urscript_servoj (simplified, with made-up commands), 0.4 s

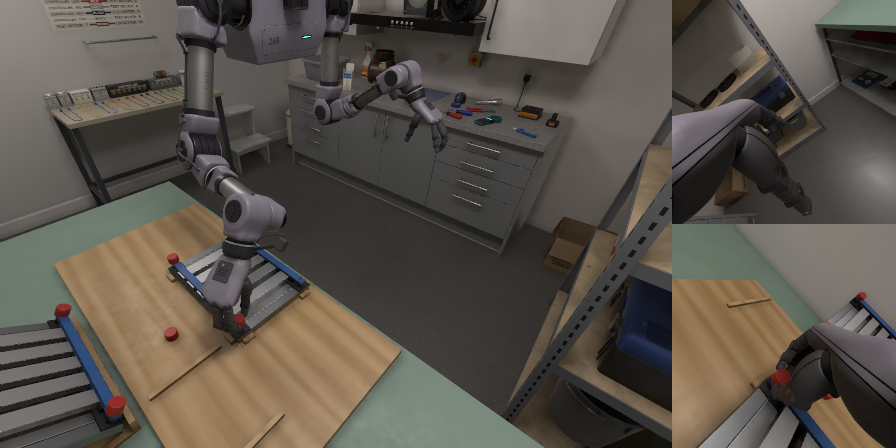R joints 3 21 83 -14 -73 74, 445 -511 71, 1 1 -100, 35 -94 0, 19, tips 15 31 124, 22 64 125, 5 64 126, -12 41 57, -27 39 52. L joints -5 -4 131 -3 -89 -2, 410 260 214, 0 0 -100, -100 0 0, 96, tips 15 12 123, 26 -105 124, 5 -106 125, -16 -106 122, -40 -102 103. Torso joints 655. Base. Camera 870 -701 634, -53 61 -60, 75 66 2
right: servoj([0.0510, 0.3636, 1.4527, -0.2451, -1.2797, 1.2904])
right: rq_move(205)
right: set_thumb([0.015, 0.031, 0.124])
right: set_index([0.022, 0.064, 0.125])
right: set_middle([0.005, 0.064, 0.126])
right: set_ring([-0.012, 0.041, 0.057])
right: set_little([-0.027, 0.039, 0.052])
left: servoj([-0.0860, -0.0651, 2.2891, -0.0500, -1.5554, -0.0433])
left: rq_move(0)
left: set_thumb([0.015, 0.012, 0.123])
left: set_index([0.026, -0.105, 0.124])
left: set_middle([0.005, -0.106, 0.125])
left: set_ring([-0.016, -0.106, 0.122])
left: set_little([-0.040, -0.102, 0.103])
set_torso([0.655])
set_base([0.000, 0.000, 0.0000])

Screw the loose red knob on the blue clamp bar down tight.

right: servoj([0.3769, 0.2706, 1.0491, -0.3375, -1.7102, 1.9797])
right: rq_move(244)
right: set_thumb([0.016, 0.043, 0.120])
right: set_index([0.021, 0.059, 0.123])
right: set_middle([0.005, 0.055, 0.122])
right: set_ring([-0.012, 0.042, 0.056])
right: set_little([-0.027, 0.040, 0.051])
left: servoj([-0.0872, -0.0639, 2.2898, -0.0474, -1.5562, -0.0420])
